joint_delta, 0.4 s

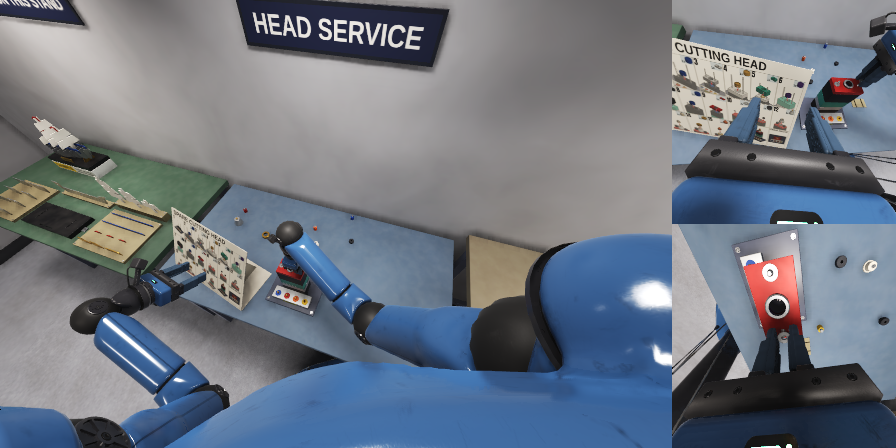R joints -31 18 89 0 -108 154, 477 26 999, 0 0 -100, 84 -54 0, 16. L joints 42 5 109 56 -99 113, 491 341 1101, 61 -55 -57, -67 -74 0, 64. Torso joints 828. Base. Camera 102 -18 1745, 58 -14 -80, -24 -97 0

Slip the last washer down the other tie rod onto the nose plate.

R500499490500511500484 B500500500
